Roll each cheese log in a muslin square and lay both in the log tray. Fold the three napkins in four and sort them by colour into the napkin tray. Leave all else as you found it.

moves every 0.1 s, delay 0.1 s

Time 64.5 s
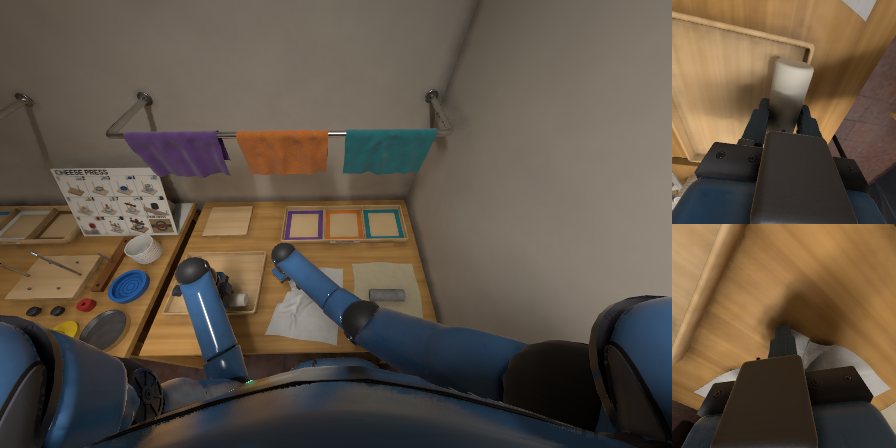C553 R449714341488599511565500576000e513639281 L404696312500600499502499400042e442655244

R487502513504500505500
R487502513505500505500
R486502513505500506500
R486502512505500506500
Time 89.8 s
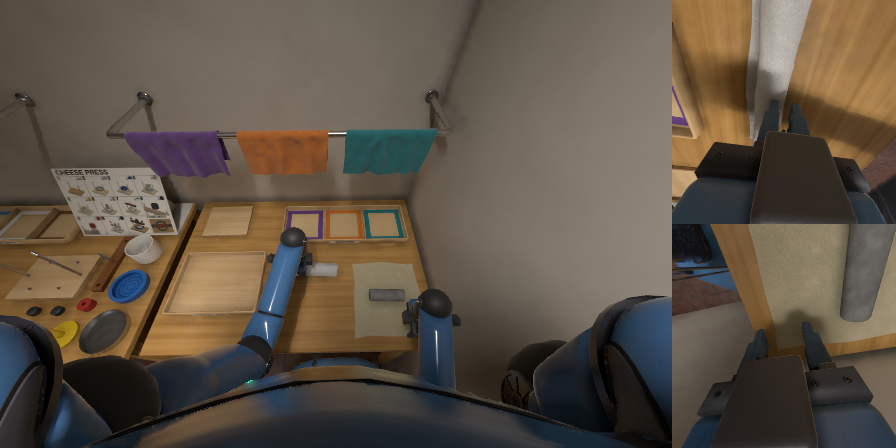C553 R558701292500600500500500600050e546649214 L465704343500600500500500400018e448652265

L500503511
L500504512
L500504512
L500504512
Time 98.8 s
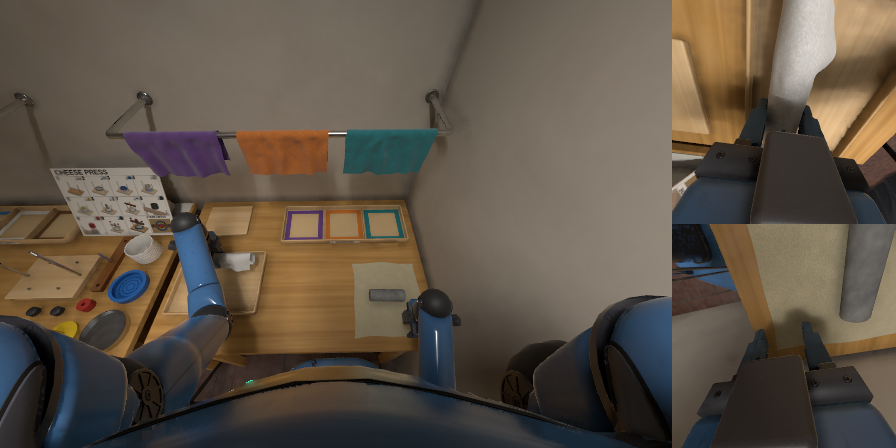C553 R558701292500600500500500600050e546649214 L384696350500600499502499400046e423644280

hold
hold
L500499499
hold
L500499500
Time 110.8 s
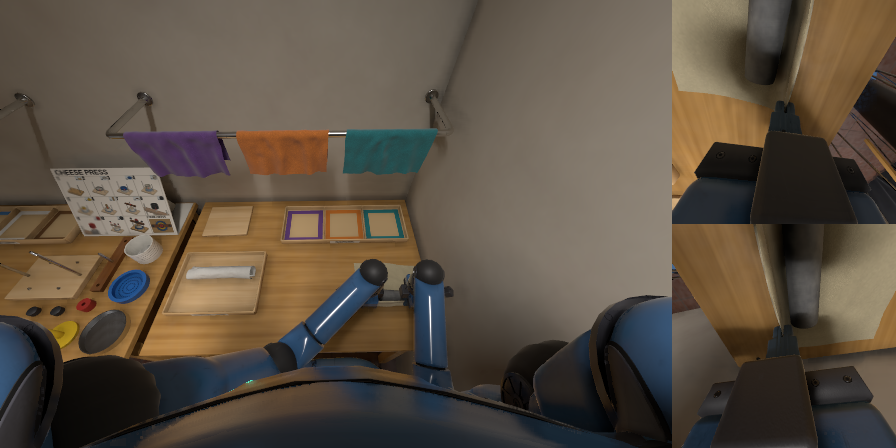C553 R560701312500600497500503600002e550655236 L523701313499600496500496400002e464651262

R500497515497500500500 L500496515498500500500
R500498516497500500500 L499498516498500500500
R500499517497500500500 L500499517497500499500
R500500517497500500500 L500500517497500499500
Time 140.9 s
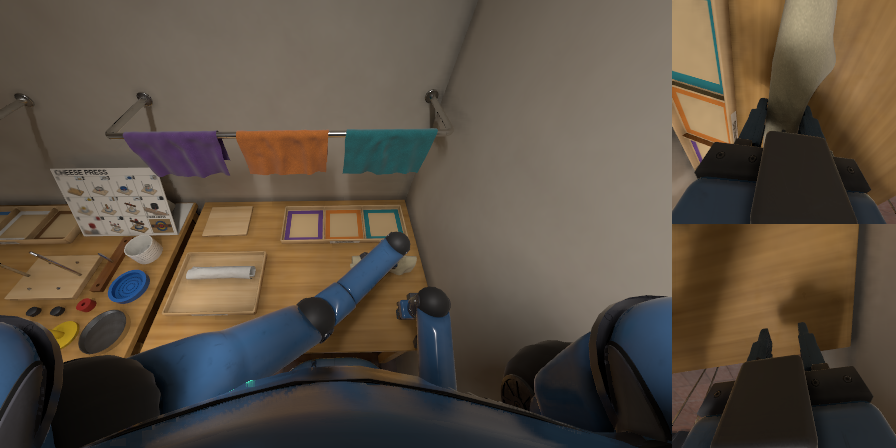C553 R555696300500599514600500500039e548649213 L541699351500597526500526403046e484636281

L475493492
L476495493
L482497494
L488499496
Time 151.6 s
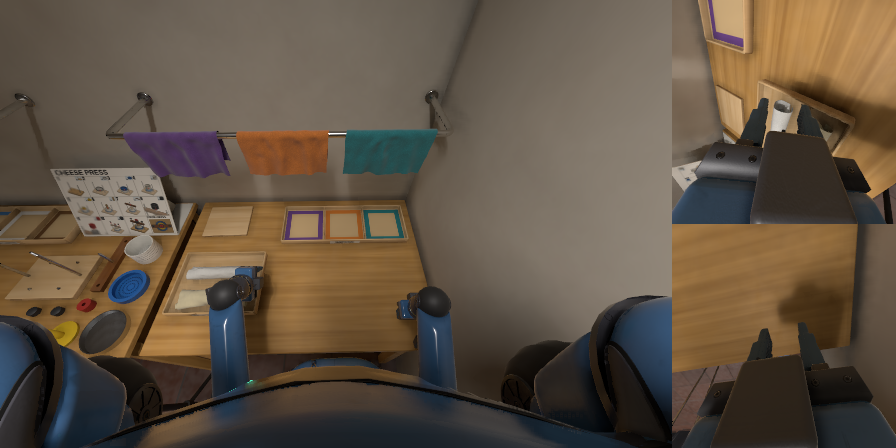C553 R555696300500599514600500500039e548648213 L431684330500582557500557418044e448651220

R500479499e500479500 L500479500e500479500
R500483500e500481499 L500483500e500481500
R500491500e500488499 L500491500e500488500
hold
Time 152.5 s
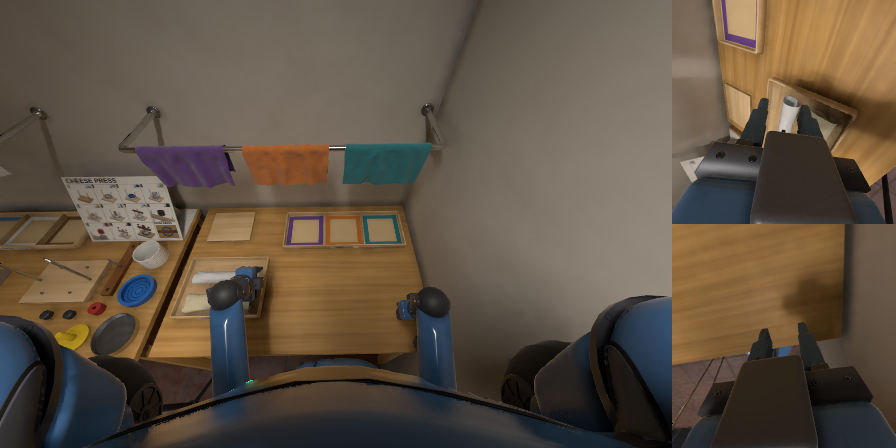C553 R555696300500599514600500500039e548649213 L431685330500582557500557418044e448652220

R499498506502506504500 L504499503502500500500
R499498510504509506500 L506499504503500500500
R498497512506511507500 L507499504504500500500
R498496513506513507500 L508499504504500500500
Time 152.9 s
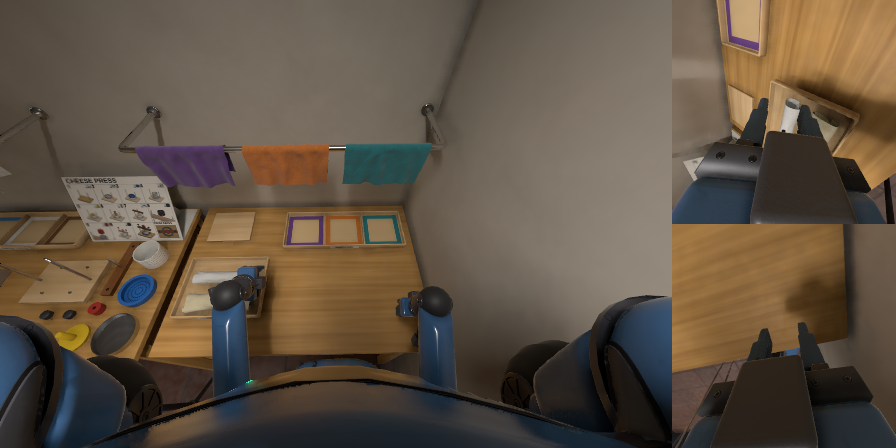C553 R555696304495598519599507490039e546649214 L433684331500580560500560420044e447652218

R498496514507514508500 L509499505504499500500
R498496514507514508500 L510499505504499500500
R499496513506514508500 L509498505504500499500
R498496514506513508504 L509498505505500500500
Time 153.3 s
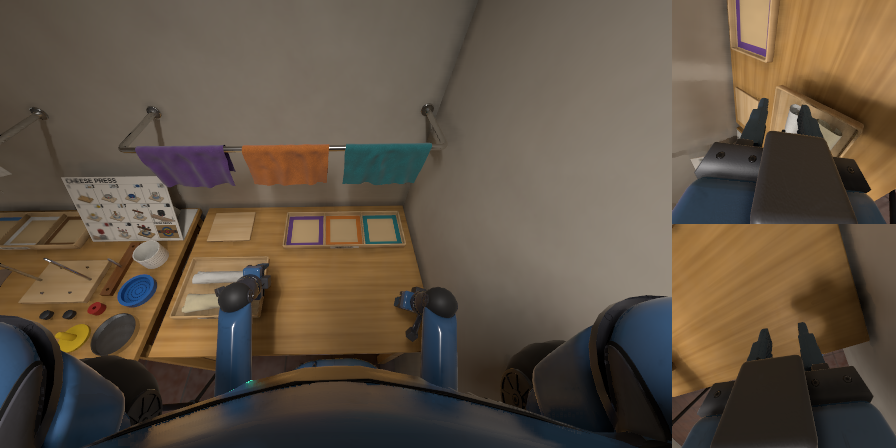C553 R554694310489595530593520470039e544649214 L437684333499577564500564423044e446651217

R498496514507513508500 L509498505505500500500
R499495513507514508500 L509498505504500500500
R499495513507514508500 L509498505504500500500
R499495513507514508497 L509498505505500500500
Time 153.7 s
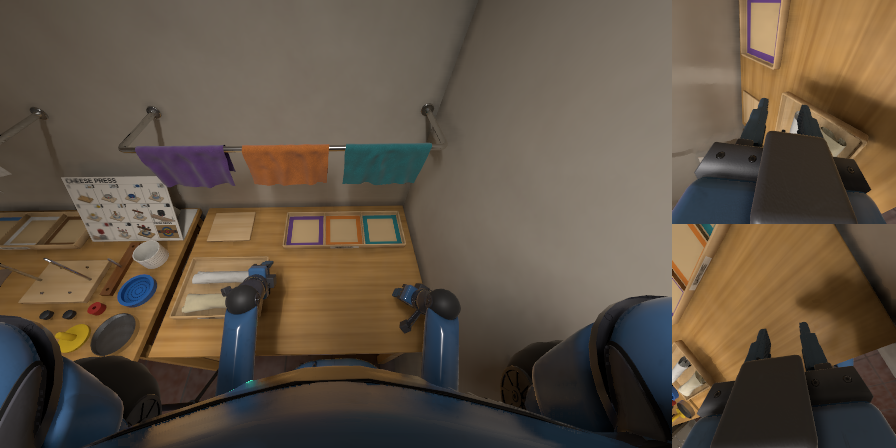C553 R553692316485590542582535455043e543649214 L441683336499572569501569428044e444651215

R499495513507513509500 L509498506505500500500
R499495513507513508500 L509498506504500500500
R499495514507514508500 L509497506504500500500
R500495513506514508500 L509497506504500500500
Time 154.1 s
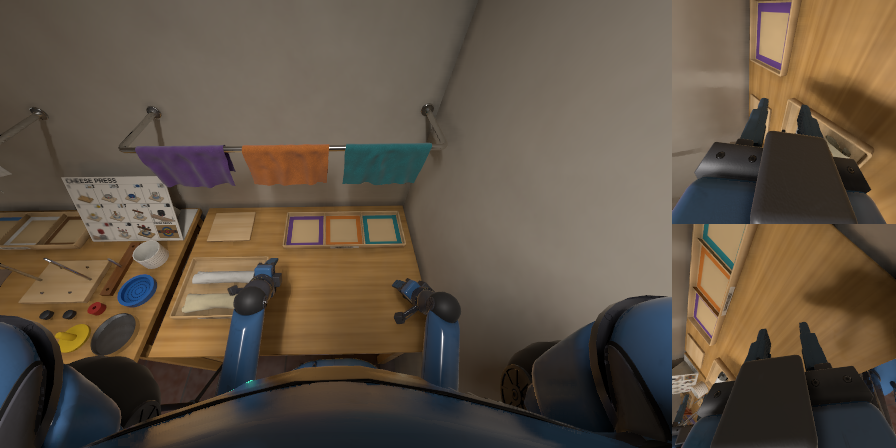C553 R553690322484583554566549444043e543649212 L445683338499567574501574433044e442651215

R500495513506514508500 L509497505504500500500
R500494513507513508500 L509497505505500500500
R500494512507513508500 L509497505505500500500
R500494512507514508500 L509497505504500500500
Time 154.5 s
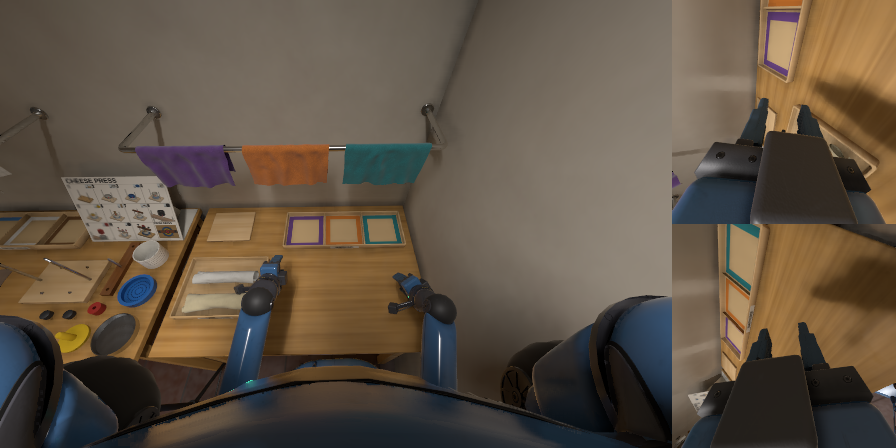C553 R553688328487575565546562437040e543648211 L449681341499562579501579438044e440651215

R501494512507514508500 L509497505504500500500
R501494512507513508500 L509497505504499500500
R501494511507513508500 L509497506505499500500
R501494511506514508500 L509497506505500500500
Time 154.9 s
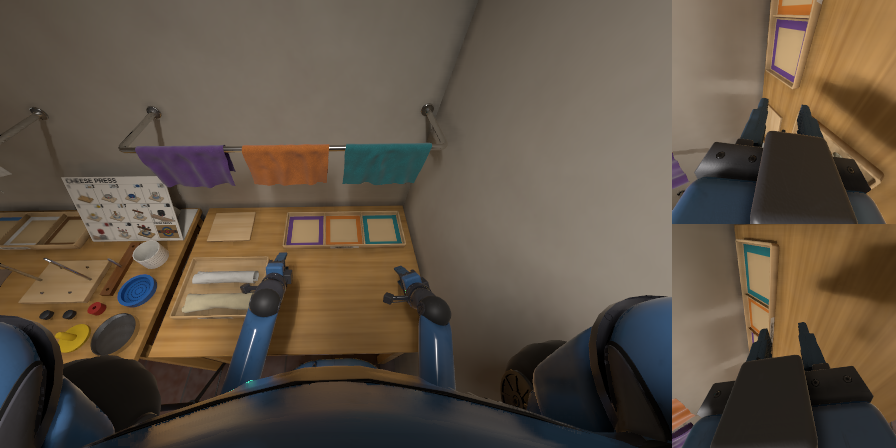C553 R554685333493566574525573437040e546648210 L453680343498557582501582443044e437651216

R502494511506514508500 L509497506504500500500
R501494512507513508504 L510497506505500500500
R500492514510510506500 L513495508508500500500
R500489518513506504500 L516493510510500500500
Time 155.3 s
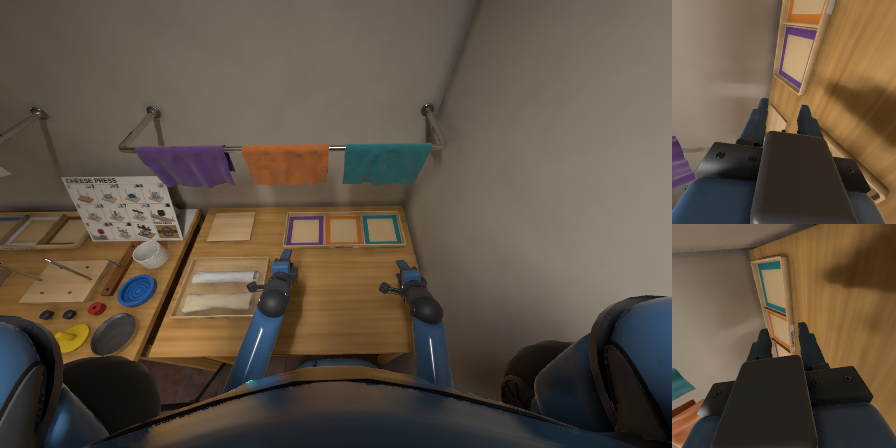C553 R554683337500560580505580441040e549648210 L456679345498551586501586449044e436651218

R501486522515503502500 L520490512512500500500
R501484524516501500505 L522488513514500500500
R501483523517500499500 L523487514515500500500
R502483522518500499497 L524486513515500500500
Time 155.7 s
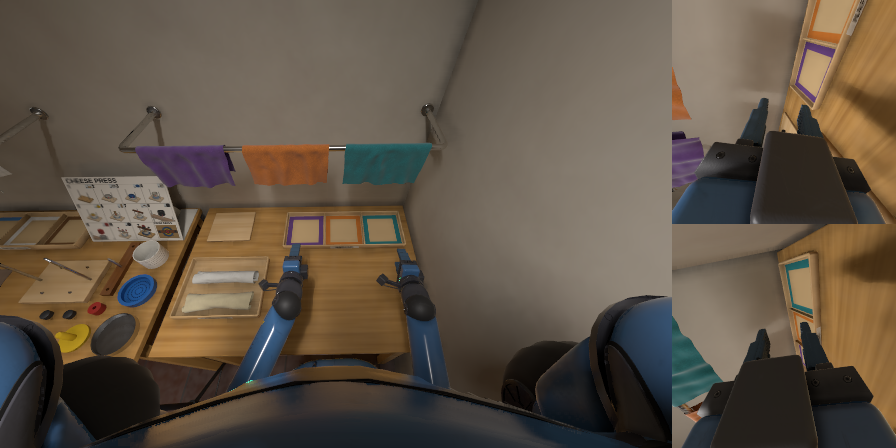C553 R554676348503538593499593462045e550650214 L466674351497532595501595468044e434653224

R503482521518500499500 L524485513516500500500
R503481520517501500500 L523484513516500501500
R503481520517501500500 L522483514515500501500
R502482520518500499500 L521483514515500500500
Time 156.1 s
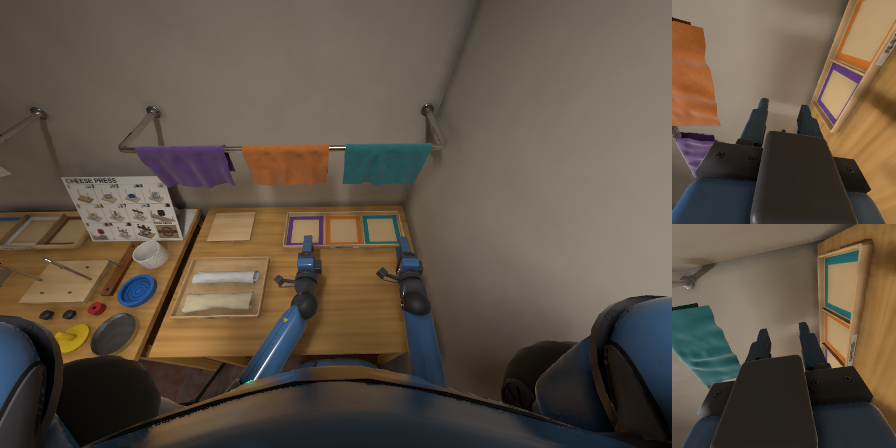C553 R556668357504512599500599488042e550652220 L476668357497510599500600490044e437654232

R502482520518500499500 L522483514516501500500
R502481519517501499500 L522483515516500500500
R503480519517501499500 L523482517516500500500
R503481520517500499500 L522481517517500501500
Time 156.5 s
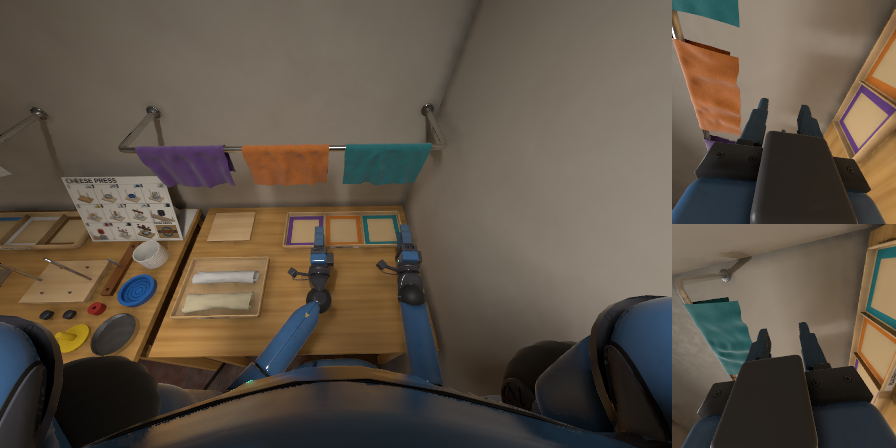C553 R557660365505485599501599514042e550654231 L486660363497486599500599514044e443655243

R502481520517500499500 L522481517518500501500
R502480520517500499504 L522481518518500500500
R502480519517500500500 L521480519517500500500
R503481518517500500500 L521480519517500501500
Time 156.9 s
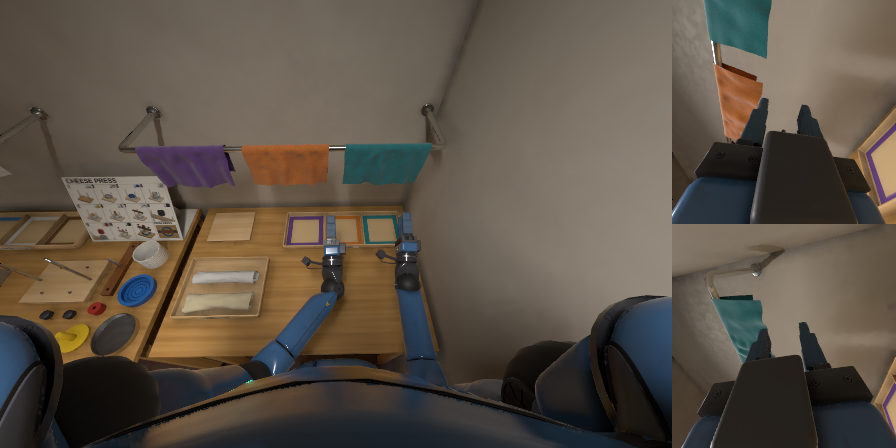C553 R558652374504460592503592540042e551655245 L496652371497460592500592540044e454653257

R503481517517501499500 L520480519517500501500
R503481515517501499505 L519480519516500500500
R502483513515500499500 L517483518514500500500
R501486510512500499497 L514486515512500501500
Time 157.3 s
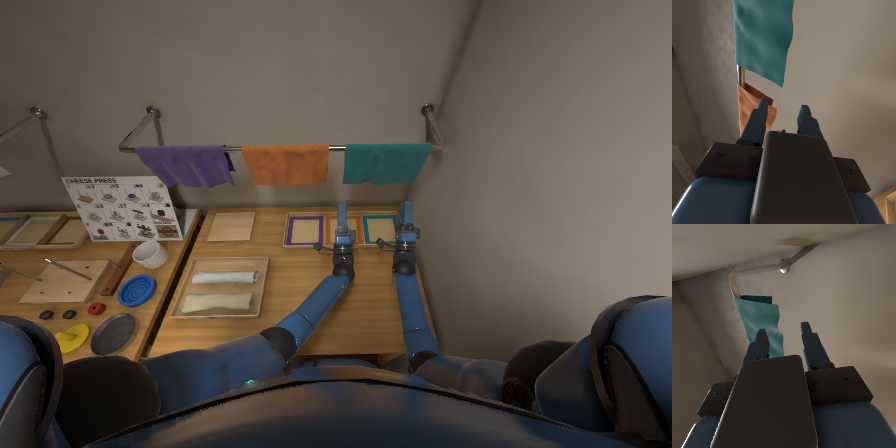C553 R559644381504438578504578562047e552654262 L504644379497438579499579562044e466645276

R501490506508500500500 L509490510509500501500
R500493503505500500500 L505493505505500500500
R500496501
R500498500501500500500
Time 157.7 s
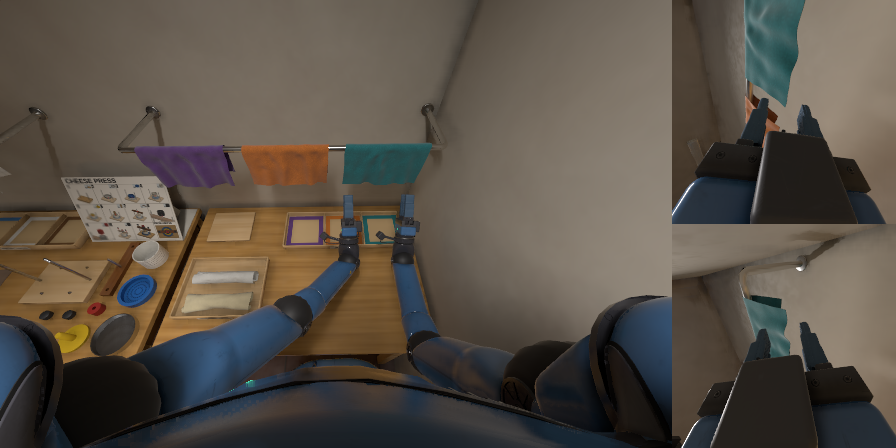C553 R559640383504430571504571570044e552652267 L508640383498430571499571570044e471639285

L500500499500500500500
hold
R500500500
hold
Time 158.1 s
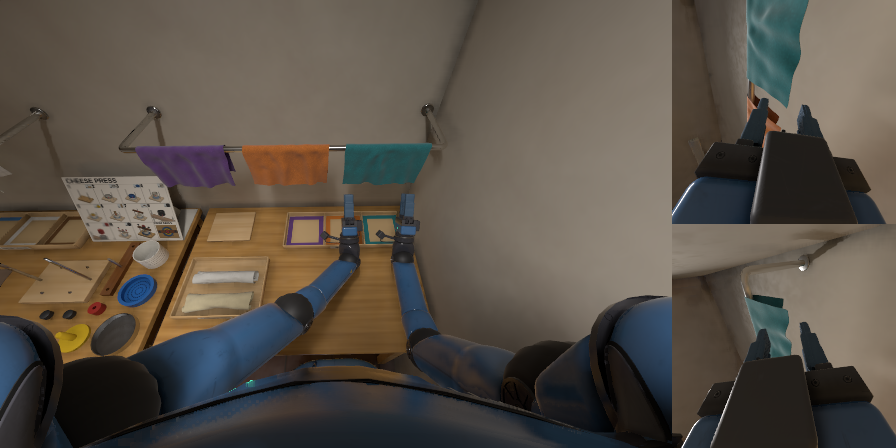C553 R559640384504429571504571571044e552652268 L508640383497430571499571570044e472639286

hold
hold
hold
R500496503 L500496503
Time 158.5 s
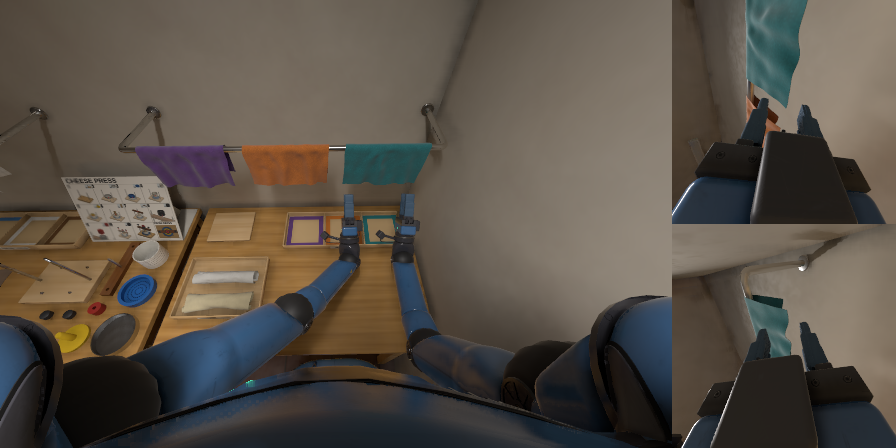C553 R559640384504429571504571570044e552652268 L508640383497430571499571570044e472639286

R500493506 L500492506
R500489508 L499488508
R500486510 L499486510
R500484511 L499485511
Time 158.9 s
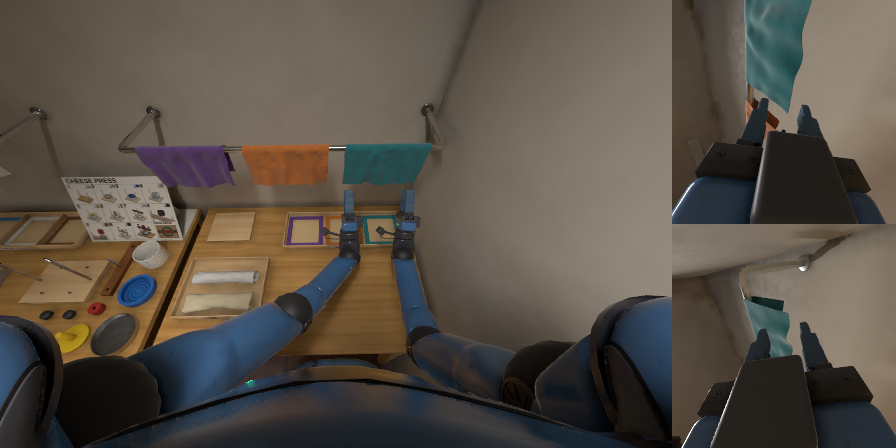C553 R559635387504429571504571570044e552652270 L508635387497430571499571570044e471639286

R500485511 L499485510
R500488509 L500487508
R501490506 L500491506
R501494503 L500495504
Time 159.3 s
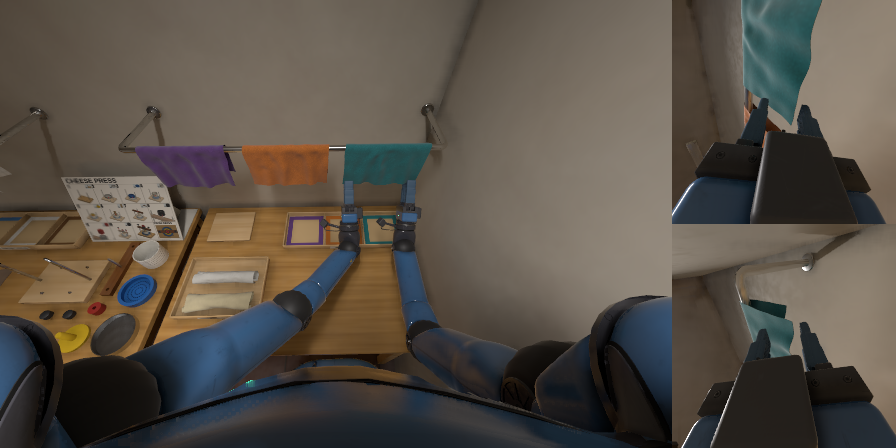C553 R559630391504429571504571570044e552651273 L508630391497430571499571570044e471638287

hold
hold
R500500499500500500460 L500499499500500500460
R500500499500500500460 L500499499500500500460
R500500500500500500460 L500500500500500500460
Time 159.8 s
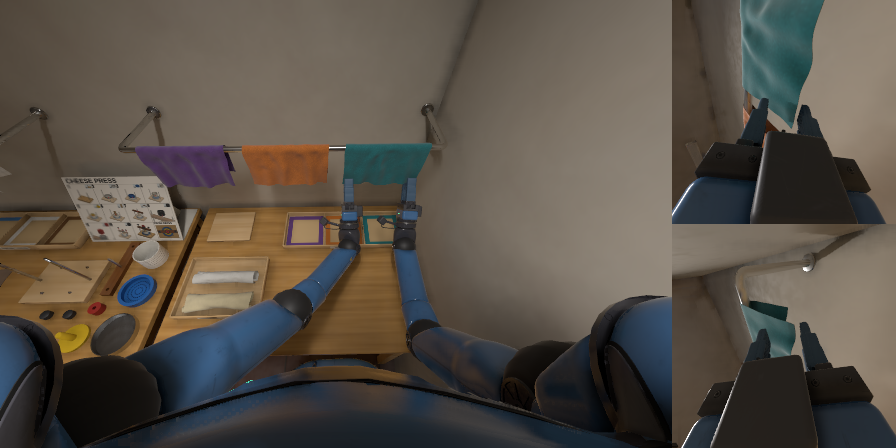C553 R559629392504429571504571570044e552651273 L508629391497430571499571570044e471638287

R500500500500500500460 L500500500
L500499500500500500463
hold
hold
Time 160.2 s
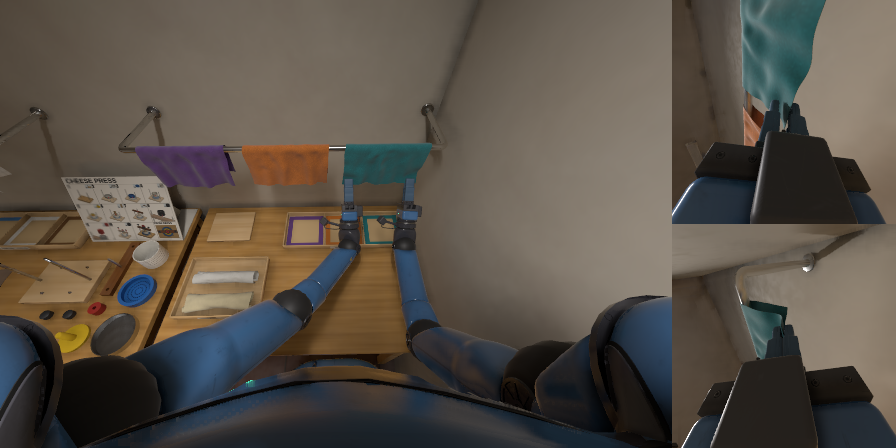C553 R559630392504429571504571570002e552651273 L508629391497430571499571570002e471638287

hold
hold
hold
hold
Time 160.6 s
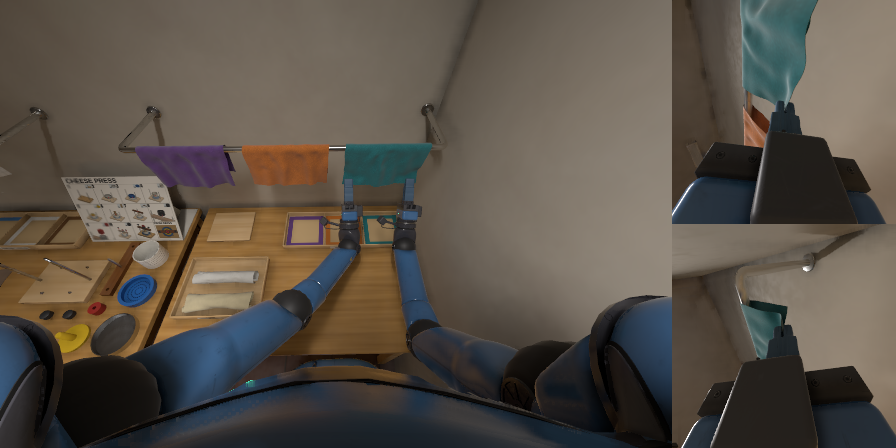C553 R559630392504429571504571570002e552651273 L508629391497430571499571570002e471638287

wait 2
R500499498 L500500497
R500499495499500500500 L500499494499500500500
R501498490497500500500 L500498490497500500500
R501497485495501500500 L500497486495500500500
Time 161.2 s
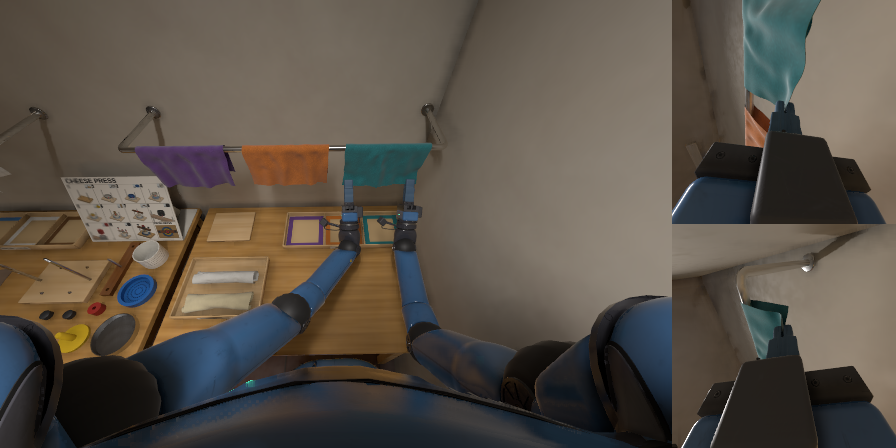C553 R560629389504431572504572569002e552652269 L508629389497431573499573569002e469641283

R500496479494501500500 L500496479494500500500
R500496476493500500500 L499496475493500500500
R500496474493500501500 L499497473493500500500
R500497473492500501500 L499498474492500500500
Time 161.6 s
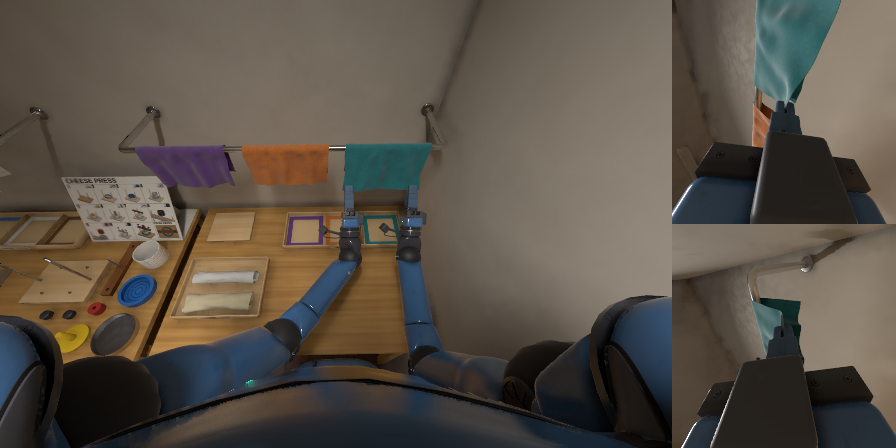C553 R560628381505438578505579562002e552654259 L508628381497438579498579562002e464647273

R499499473491500500500 L498499474491500499500
R499500474490500500500 L498499474490500499500
R497500474489500501500 L497500474489500500500
R496500473488500501500 L496501474488500500500
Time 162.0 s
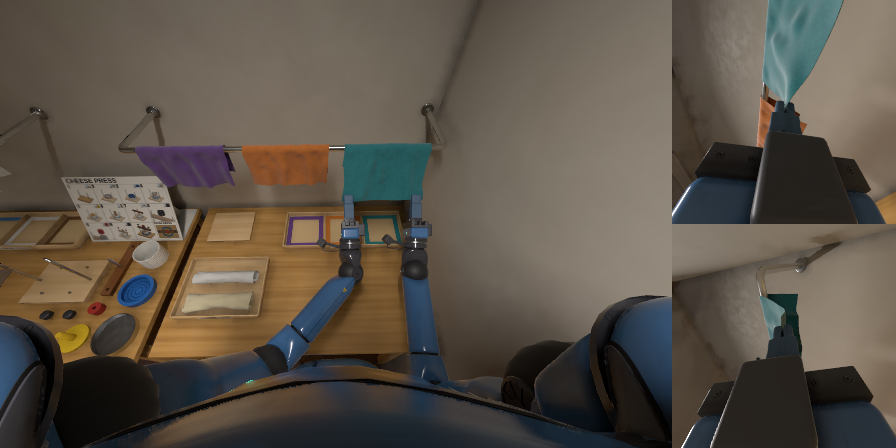C553 R559628368505452588504588548002e550655237 L507628368497453588499588547002e455653256

R495501473488499501500 L495501473488500499500
R494502474488499501500 L494501473488500499500
R493502475488499500500 L493502475488500500500
R491503475488498500500 L492503476488500500500
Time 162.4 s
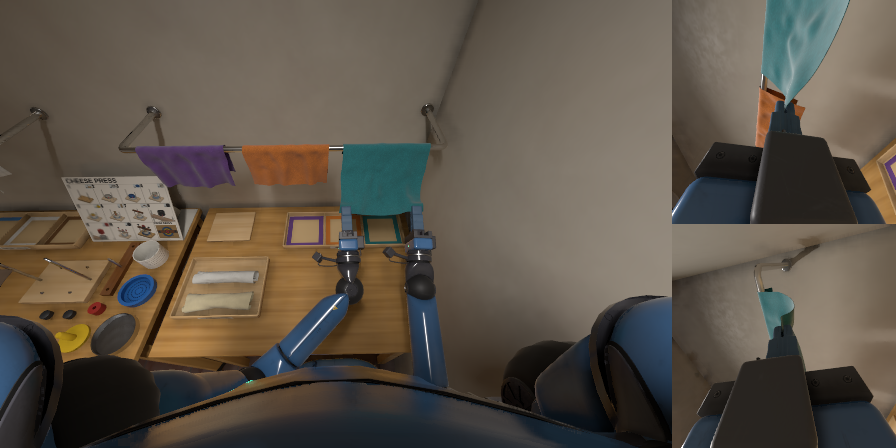C553 R557628357505470595502595530002e550652221 L504628356497470595500595530002e447655246

R489505476488497500500 L490506476488500500500
R488507477488497500500 L488508476488500500500
R486510477489496500500 L486510477488500500500
R485512478489496500500 L486512478489500500500
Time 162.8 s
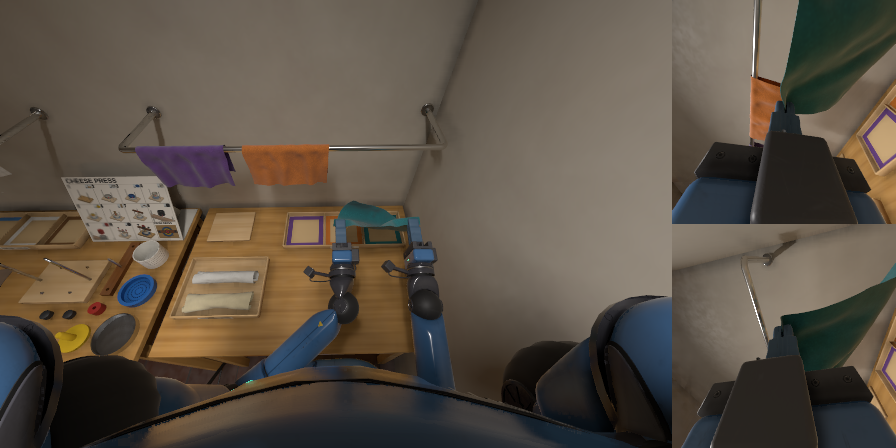C553 R552631348501485599501599515002e550649211 L500631347498486599500599514002e441655241

R486514479488496500500 L487514479489500500500
R487515480488496500500 L488515480488500499500
R488518482488496500500 L489518482488500499500
R490522484488497499500 L490521483488500500500
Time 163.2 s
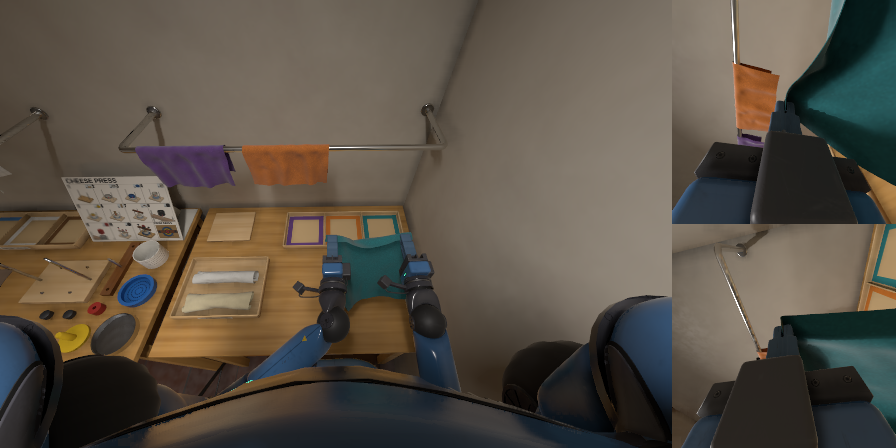C553 R546639338494505600501600495002e553643199 L494639336498505600501600495002e431654234

R491524485489497499500 L491523485489500500500
R492524487490497499500 L493523487490499500500
R494521489492498499500 L495521490492499500500
R496517493494499500500 L497517494494500500500
